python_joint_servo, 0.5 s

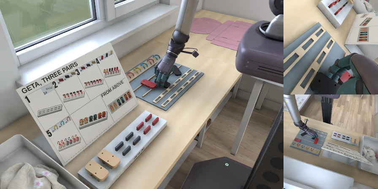R joints 19 78 -4 88 -110 -45 3, 475 -46 24, 16 1 -99, 3 100 1, 33, tips 15 22 124, 23 70 125, 6 71 125, -10 40 60, -21 40 54. Torso joints 864. Base. Camera 58 839 703, 41 -67 -61, -85 -52 0
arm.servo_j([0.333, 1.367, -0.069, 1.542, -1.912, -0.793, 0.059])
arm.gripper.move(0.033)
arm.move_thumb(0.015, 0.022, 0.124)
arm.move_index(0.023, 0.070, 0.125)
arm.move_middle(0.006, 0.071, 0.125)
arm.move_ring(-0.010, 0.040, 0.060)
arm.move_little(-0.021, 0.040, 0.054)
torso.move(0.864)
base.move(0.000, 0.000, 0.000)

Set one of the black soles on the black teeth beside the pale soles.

arm.servo_j([0.326, 1.311, -0.078, 1.585, -1.920, -0.804, 0.073])
arm.gripper.move(0.019)
arm.move_thumb(0.016, 0.035, 0.122)
arm.move_index(0.023, 0.064, 0.124)
arm.move_middle(0.006, 0.065, 0.124)
arm.move_ring(-0.011, 0.042, 0.056)
arm.move_little(-0.021, 0.041, 0.051)
